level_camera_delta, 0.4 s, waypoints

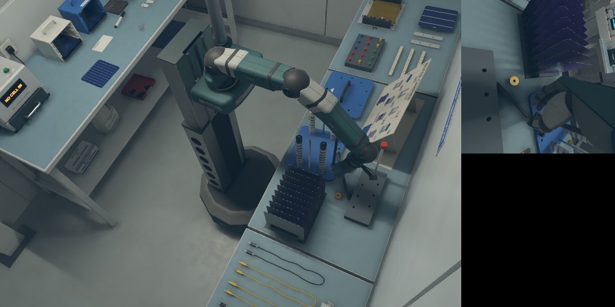R 248 1456 753, 31 90 32, -94 34 -5, 21, tips 15 28 124, 24 65 125, 6 65 125. Base. Camera 1564, -14 85 52, 99 16 0

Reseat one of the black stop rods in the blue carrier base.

R500562501500500499500t500500500i500500500m500500500 B500500500
